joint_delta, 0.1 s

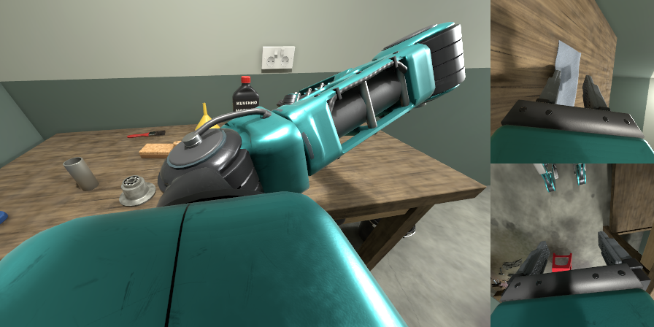R joints 102 14 -89 107 -77 90 -87, 346 16 969, 0 0 -100, 0 100 0, 94. L joints 109 13 111 99 134 55 -40, 407 675 936, 61 50 -62, 74 -6 67, 44. Torso joints 140. Camera 55 87 1230, 14 80 -59, 99 -17 0

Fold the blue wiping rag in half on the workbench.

L541448454558423504529506
